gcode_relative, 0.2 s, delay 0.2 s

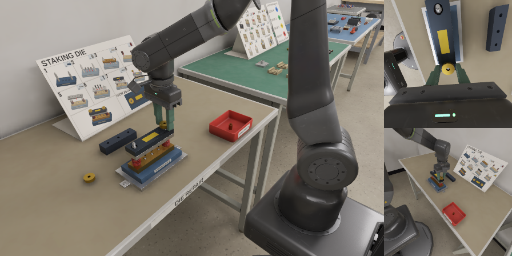R 483 113 127, 0 0 -100, 100 0 0, 39. Base. Camera -36 546 544, 57 -61 -54, -73 -68 0

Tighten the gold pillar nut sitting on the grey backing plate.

G91 G1 X0.0 Y1.1 Z-0.7 A0.0 B0.1 C22.5 S38.8
